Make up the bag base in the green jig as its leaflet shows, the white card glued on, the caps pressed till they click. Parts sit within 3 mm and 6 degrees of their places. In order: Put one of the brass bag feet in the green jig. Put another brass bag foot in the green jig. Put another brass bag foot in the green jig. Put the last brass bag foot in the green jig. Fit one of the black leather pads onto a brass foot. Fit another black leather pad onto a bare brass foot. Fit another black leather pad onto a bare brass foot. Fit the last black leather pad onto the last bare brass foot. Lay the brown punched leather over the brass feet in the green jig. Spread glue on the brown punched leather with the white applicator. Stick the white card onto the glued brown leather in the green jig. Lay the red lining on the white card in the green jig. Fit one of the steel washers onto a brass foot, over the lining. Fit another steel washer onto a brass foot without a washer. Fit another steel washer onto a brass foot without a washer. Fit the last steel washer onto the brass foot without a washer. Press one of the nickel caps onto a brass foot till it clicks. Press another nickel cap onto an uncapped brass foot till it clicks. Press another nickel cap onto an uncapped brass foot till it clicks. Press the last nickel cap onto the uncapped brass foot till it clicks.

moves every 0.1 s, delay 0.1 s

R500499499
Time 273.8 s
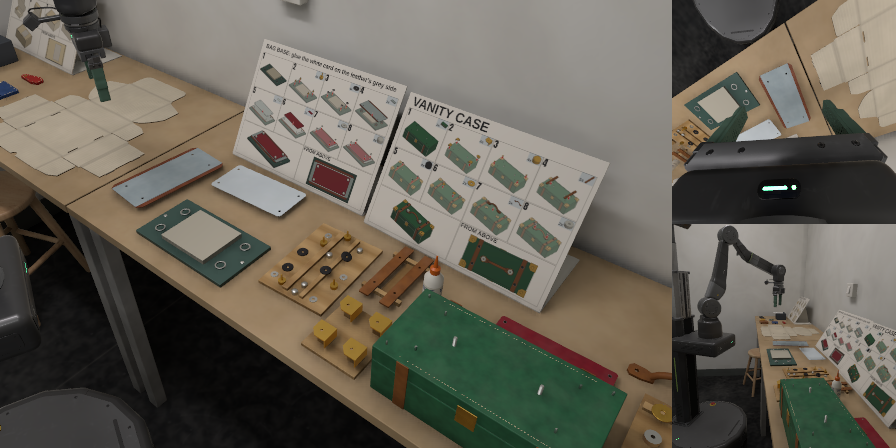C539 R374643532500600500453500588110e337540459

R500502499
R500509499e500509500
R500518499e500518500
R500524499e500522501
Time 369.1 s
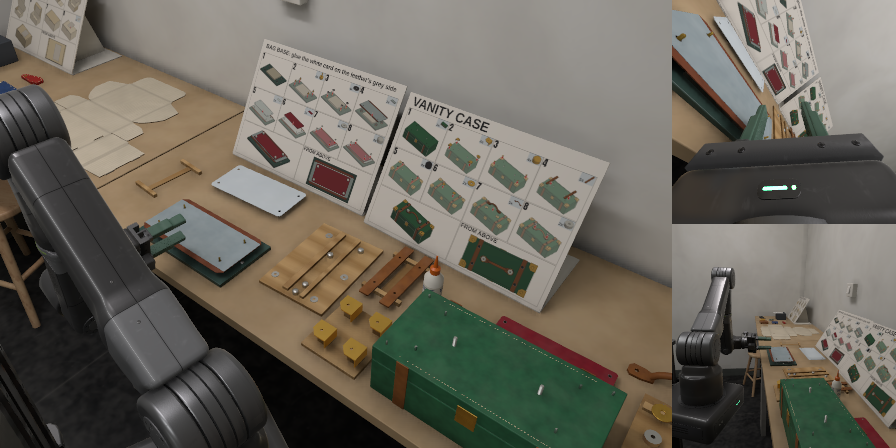C539 R425686470575499566525408470056e396599414

R532492496528514520500
R532493495528515519500
R531493495529515517500
R530493496530515515500
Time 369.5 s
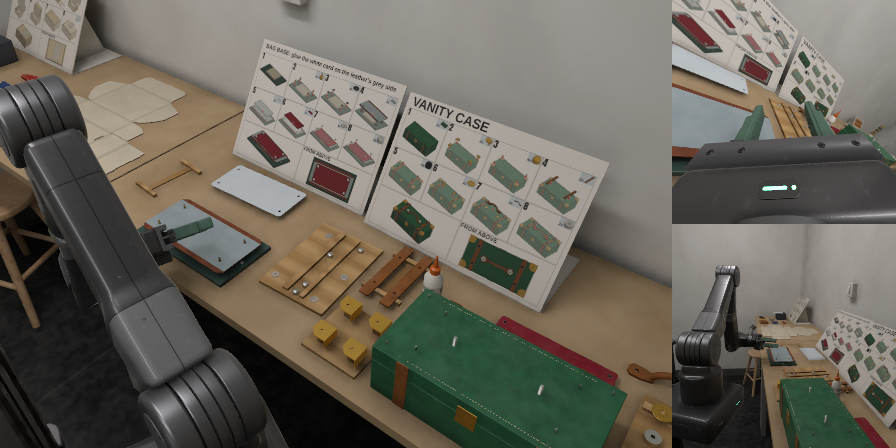C539 R438683468588500548538439431058e401597417

R531493496530515514500
R531493496530515513500
R530493495531515512500
R530493495532516510500
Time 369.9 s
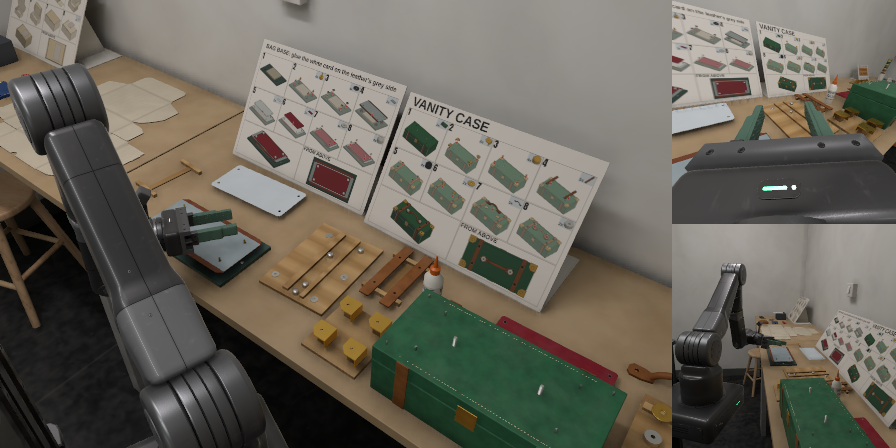C539 R451680466596503527527484405058e409594420

R530494495532516509500
R529495495532517507500
R529495495532517505500
R529495496532517504500
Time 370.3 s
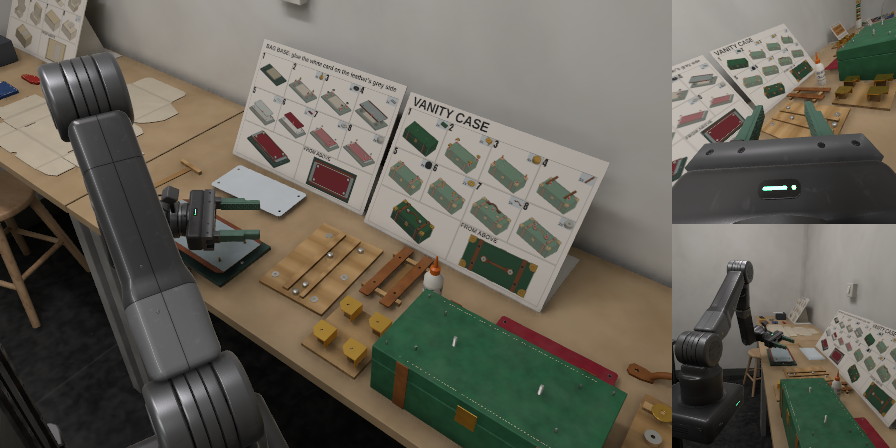C539 R464678464600508506503533406058e418592423

R529496496532517503500
R529496495531518501500
R529497495531519500500
R528497495531519498500
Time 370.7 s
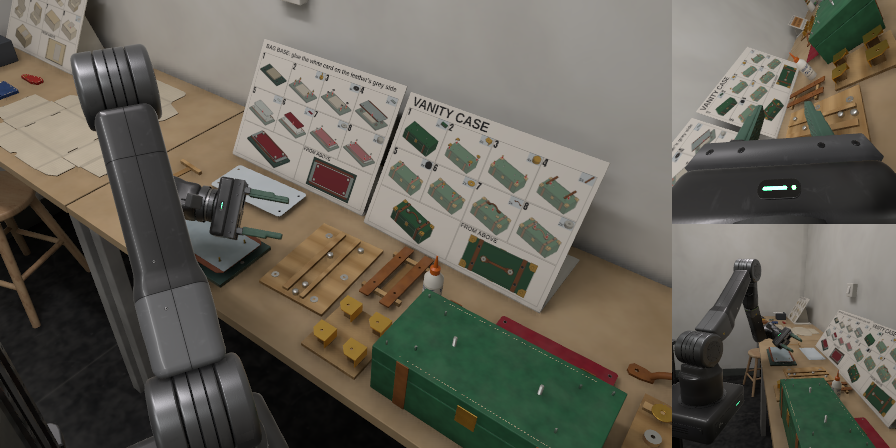C539 R476676463598514485479572434058e428590426

R528497496531519497500
R528498496531520496500
R528499496530520495500
R527499496529521493500
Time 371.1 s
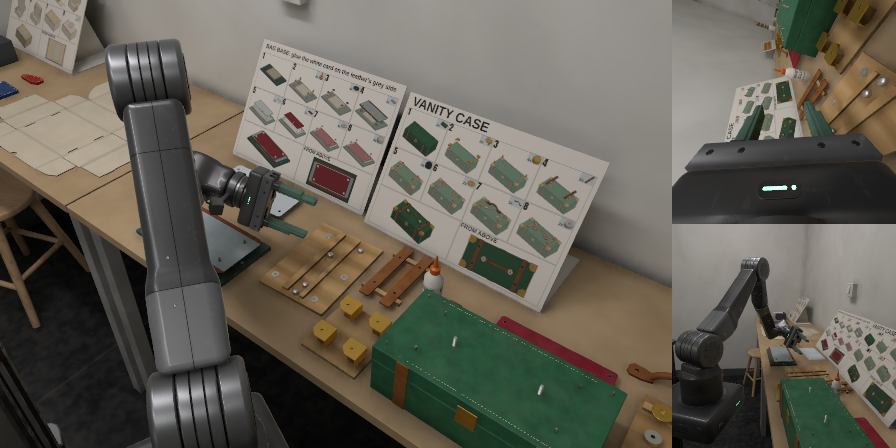C539 R488675461591522465470594482058e438589428

R527499496528521492500
R527499496528521491500
R527500496527522490500
R526500496526523489500
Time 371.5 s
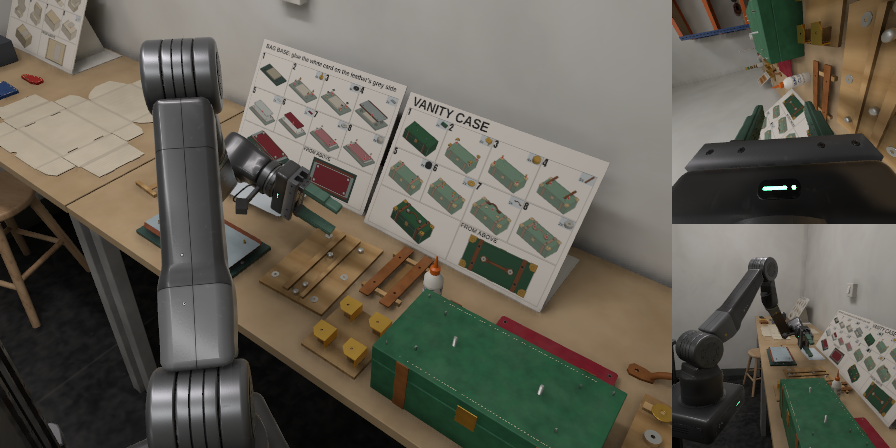C539 R500675459580531449484594530058e449589429

R526501497526523488500
R526501497525524487500
R526501497524524487500
R526501497523524486500
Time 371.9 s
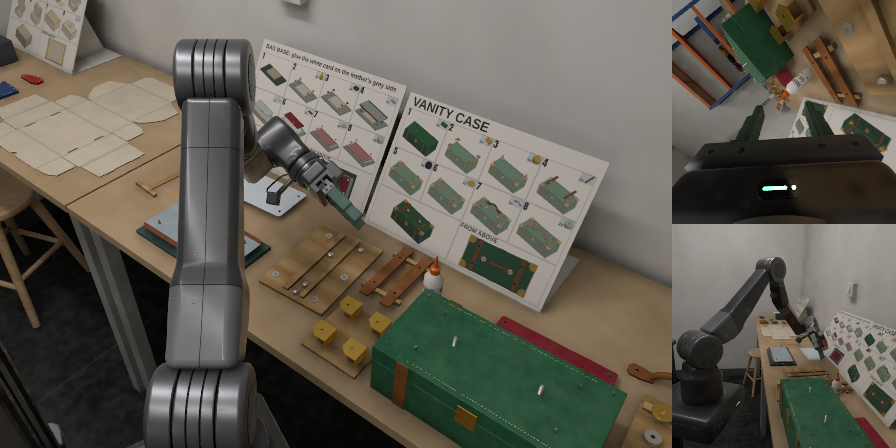C539 R511676458566540436517575564058e459589431

R526501497522525485500
R526501497520526485500
R526501498520526485500
R525501498519527484500
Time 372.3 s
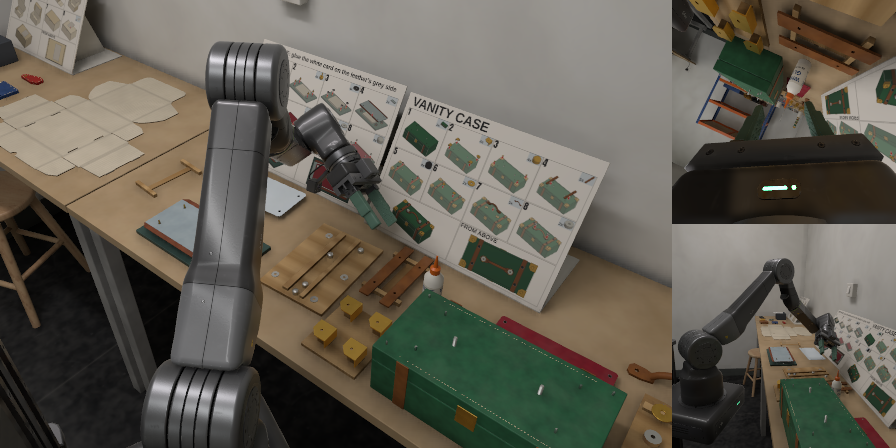C539 R523676458550549429556544570058e470591431

R525502497518527483500
R525509495516526484500
R524517492513523486500
R516521490508514492500
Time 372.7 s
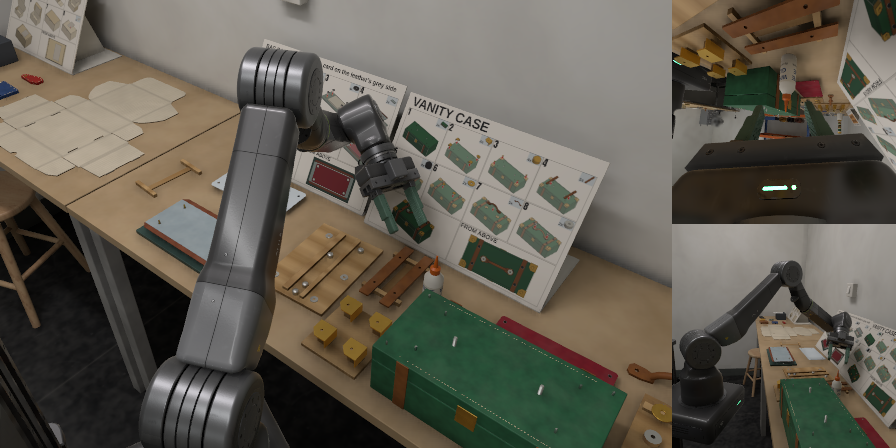C539 R534679457533559426587510548058e481594431

R508520490503505497500
R502512494501501499500
hold
hold
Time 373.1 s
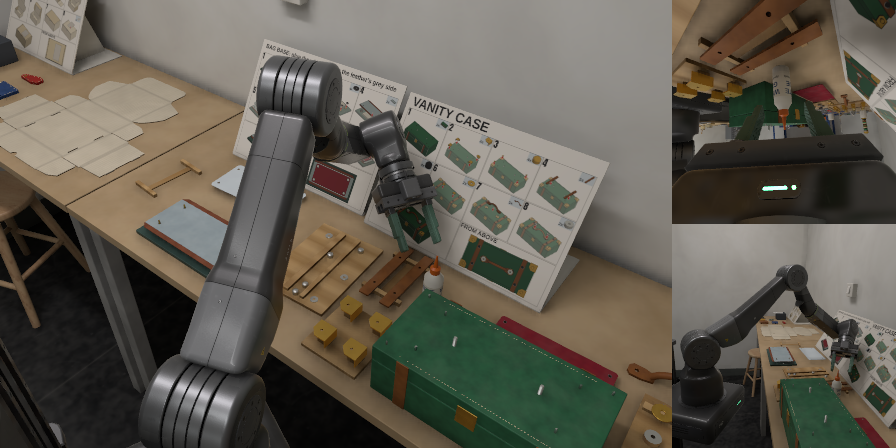C539 R539687453528561426593500536058e486597432

hold
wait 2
R498499498
hold
hold
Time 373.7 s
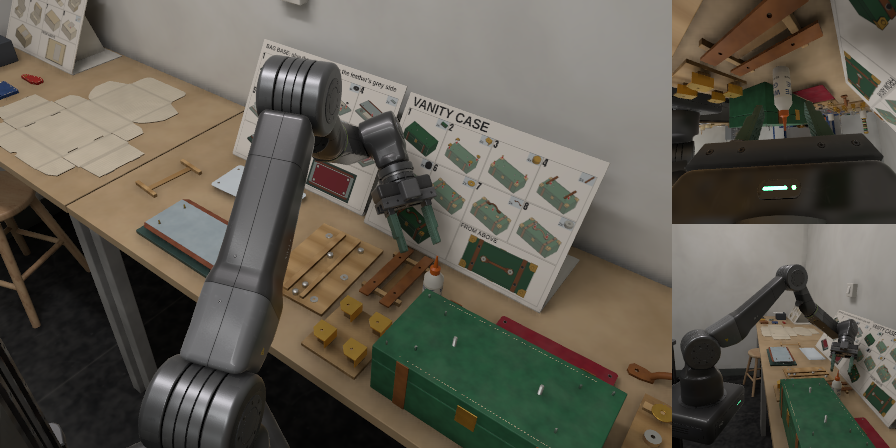C539 R538687453528561426593500536058e485597432

hold
R502505491
R504512483
R506516477
R507518476
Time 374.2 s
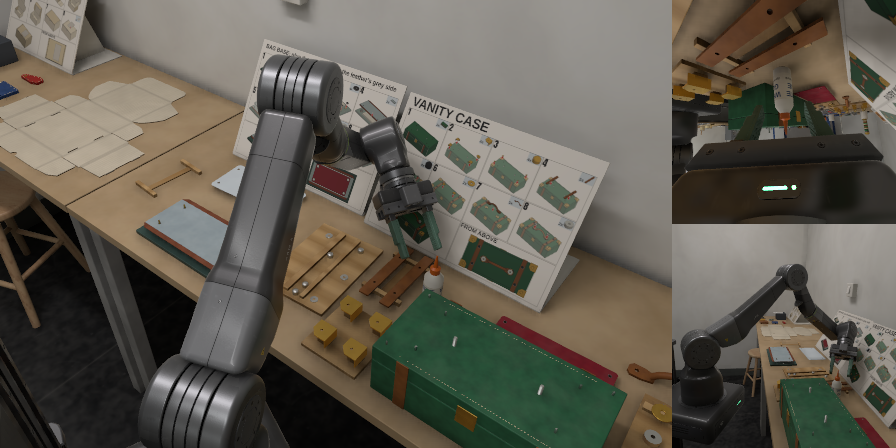C539 R539689450528561426593500536058e486596431

R508519475
R508519476
R507516479
R506512483
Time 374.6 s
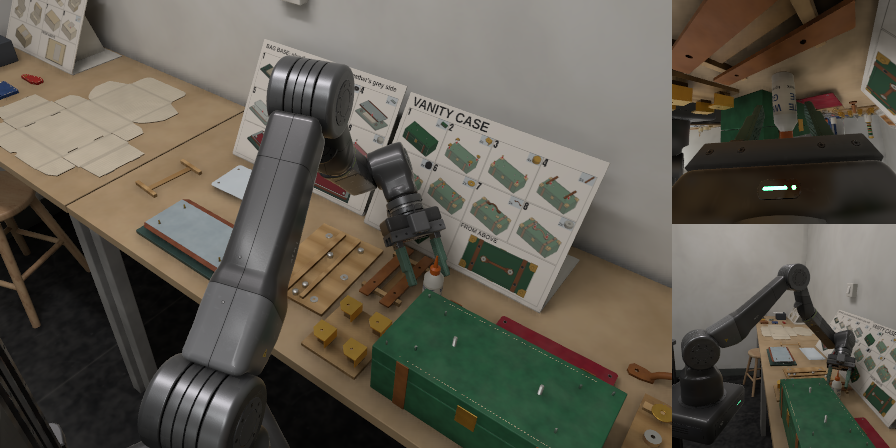C539 R543698440528561426593500536058e490596430

R503506490
hold
hold
hold
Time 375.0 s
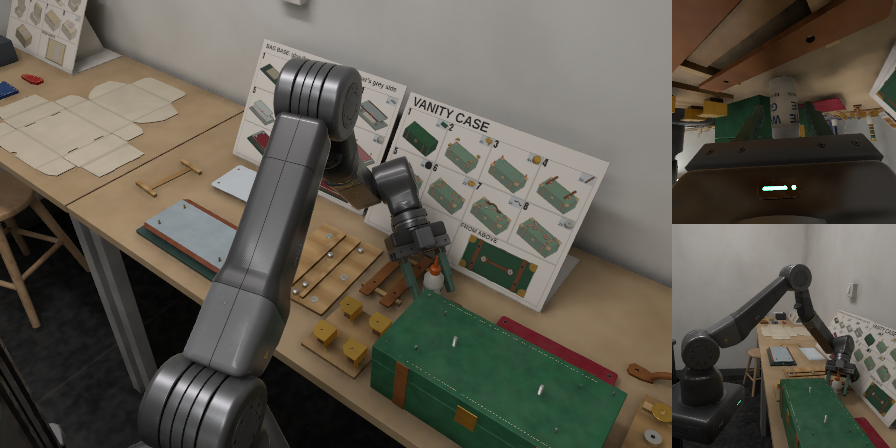C539 R544701436528561426593500536058e492597429

R500499499500500500460
R500499499500500500460
R500499499500500500460
R500499499501500500460
R499499499501500500490
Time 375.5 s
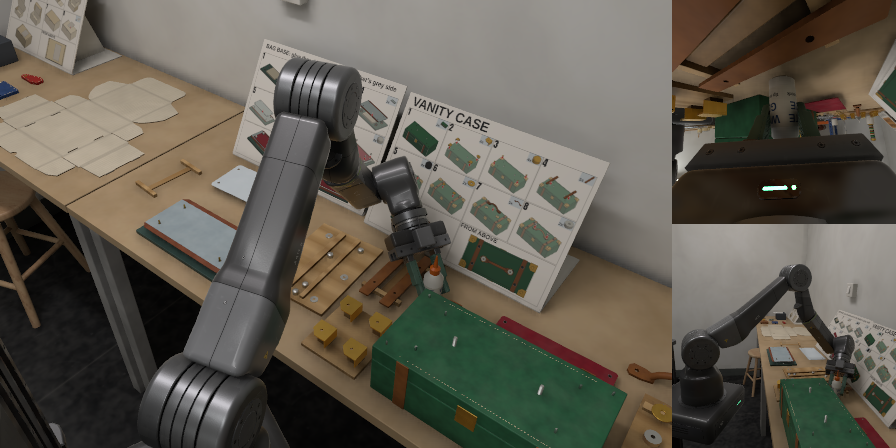C539 R544701436528561426593500536035e492597429

R499499499500500500490
R499493499500500500490
R499483499
R489475502501500507500
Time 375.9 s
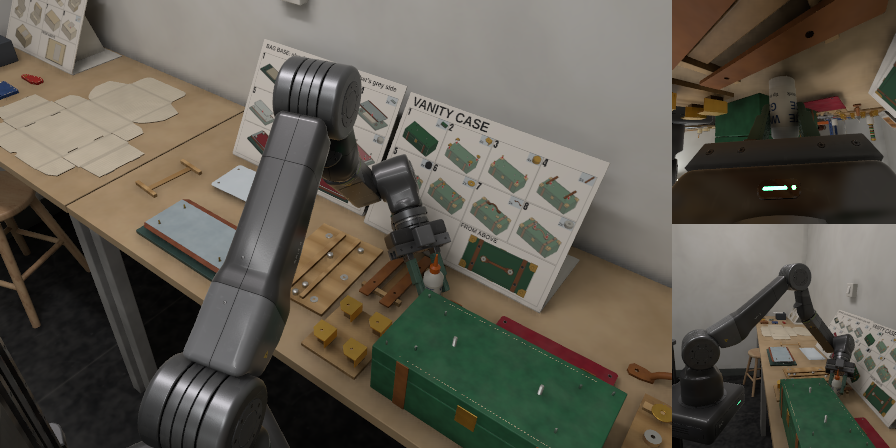C539 R544699436528562427593500536035e492596429

R473473508501500518500
R457478514502500527500
R446489518504499533500
R441496520507499537500
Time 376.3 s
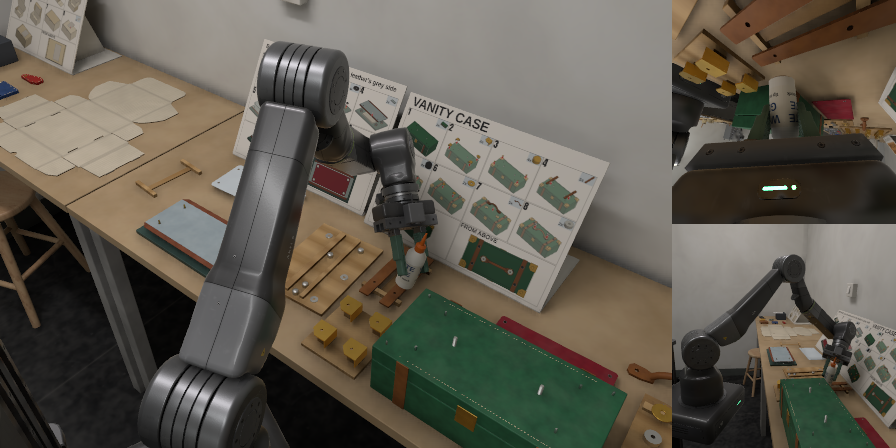C539 R531690440510569429589526537035e487589425

R439497521509499538500
R439496521511499537500
R440496521514499536500
R440496522516499535500
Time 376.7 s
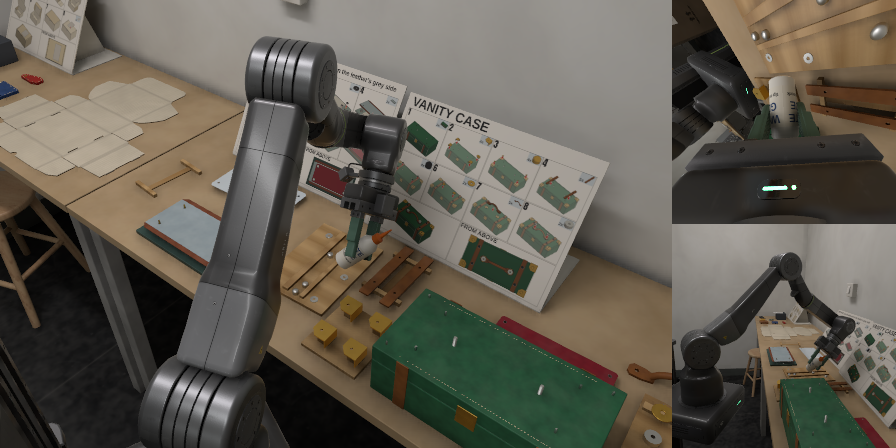C539 R505689450472574439564562546035e484587424

R440495523518499534500
R440494523520500533500
R441493523521501532500
R441493523523502531500
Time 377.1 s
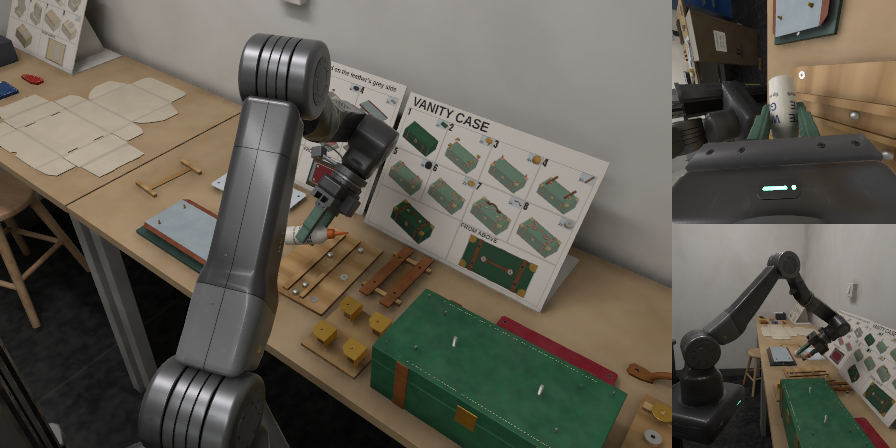C539 R480687460438566457529570565035e482586424

R442493524525503530500
R442492524526505528500
R443492524526506526500
R444492523527508524500
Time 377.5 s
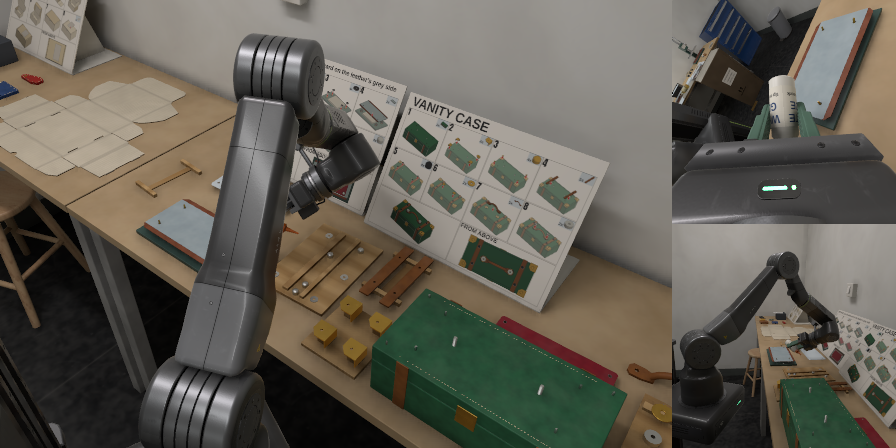C539 R455684470413545481507549587035e480586425

R445491523528509522500
R447495522527510520500
R452502521525511518500
R464511516519510513500
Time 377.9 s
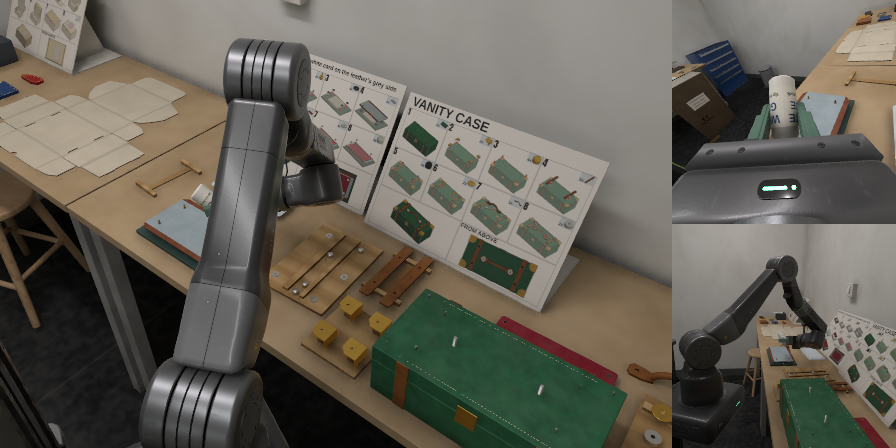C539 R432682481402519506509513599035e476589428

R482519508510506506500
R495518501
R500509499501501501500
hold
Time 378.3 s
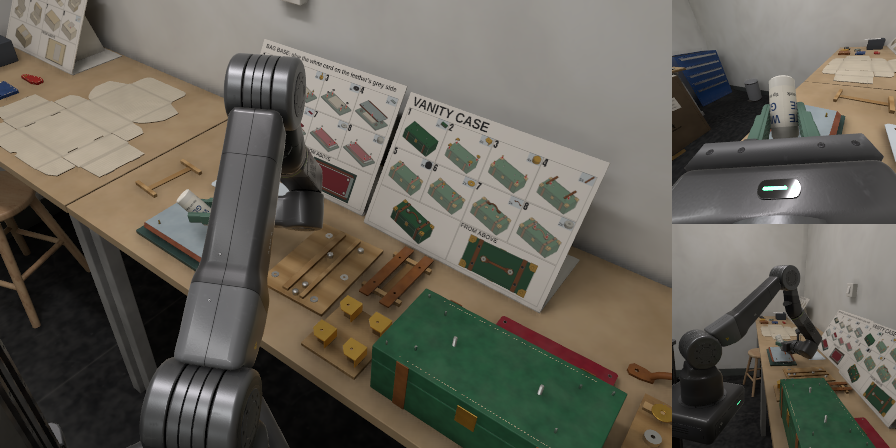C539 R425688484402509515515501599035e474597435

hold
hold
R499500499
R499502499
R500503499
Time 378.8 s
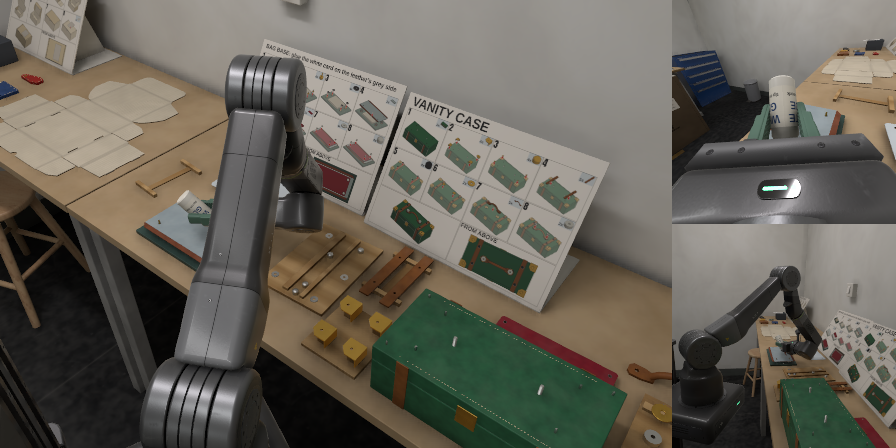C539 R425688484402509516516500599035e474597435

R500504499
R500505499
R500505499
R500506499
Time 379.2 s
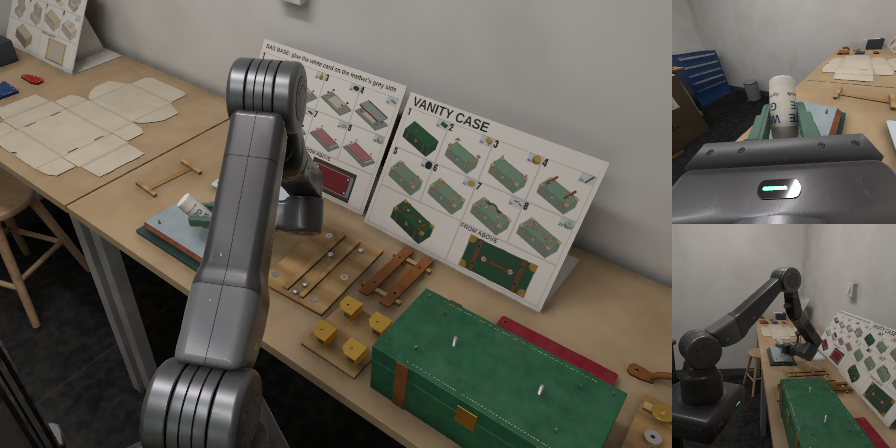C539 R425690484402509516516500599035e474599436

R500499499
hold
R501497499
hold
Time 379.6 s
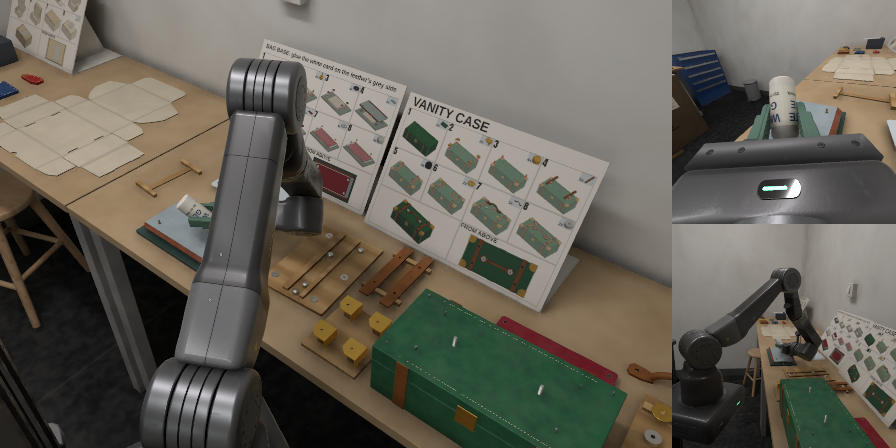C539 R425691484402509516516500599035e474599437

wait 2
R493500504
R486501509
R482501512
R482499513
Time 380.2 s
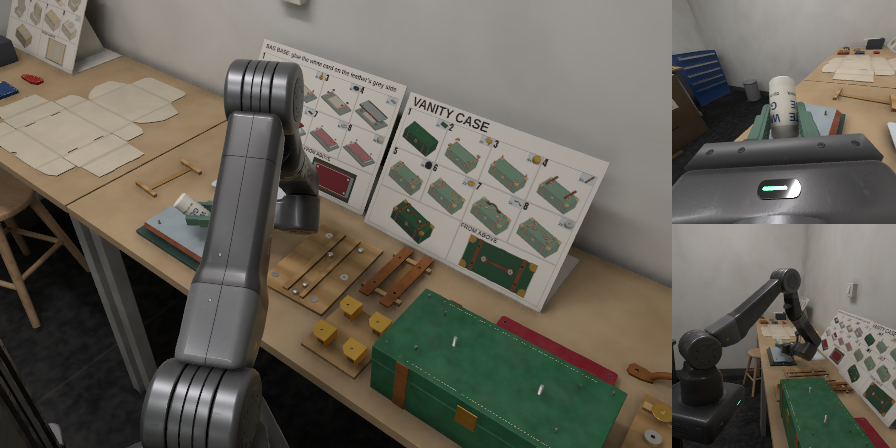C539 R422691486402509515515500599035e472600437

R483499513
R482499513
R482499513
R482499513
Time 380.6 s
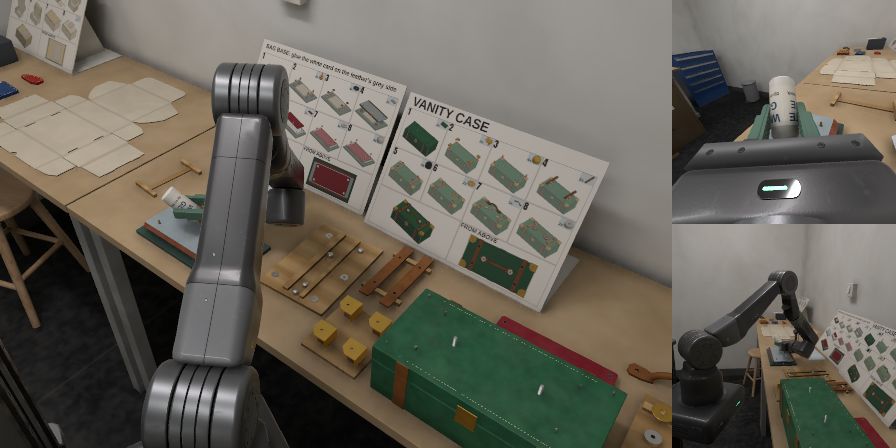C539 R414691492402509515516500599035e467602439

R483499513
R483499513
R482499512
R482499511
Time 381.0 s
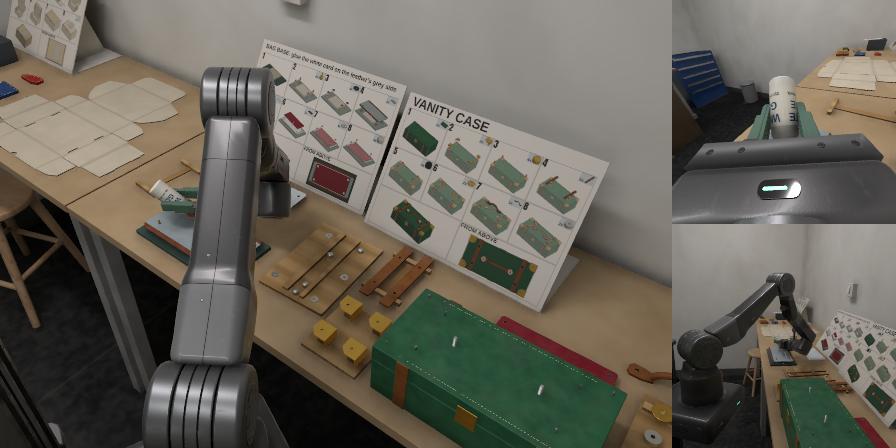C539 R407691499402509515515500599035e462604441

R482499503
R482498494
R483498486
R486499483
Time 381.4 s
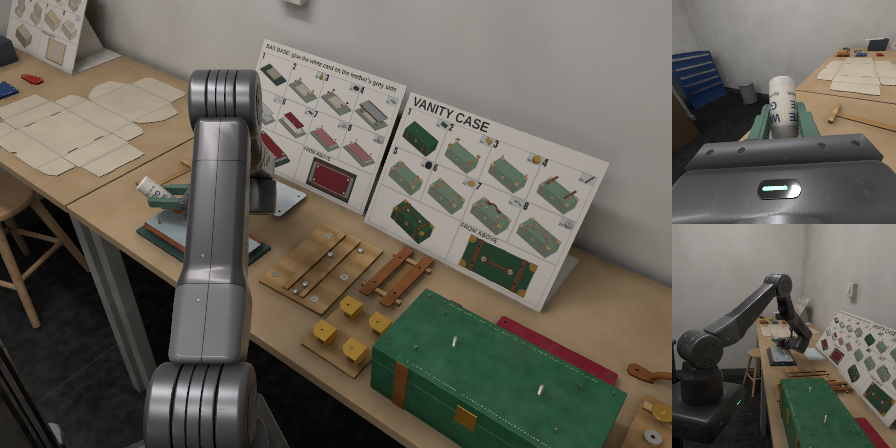C539 R399691500402509516516500599035e457605442

R491500480
R496500480
R505499481
R514499483
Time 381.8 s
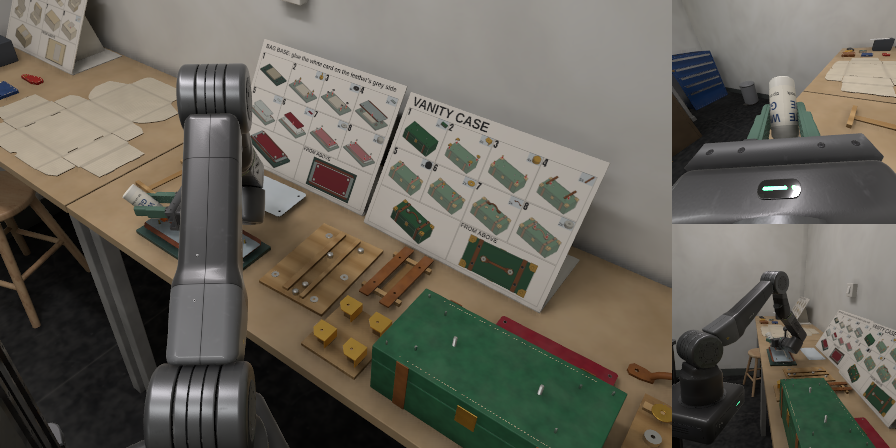C539 R394691493402509516516500599035e455602440

R518499485
R518500485
R518500485
R517499485
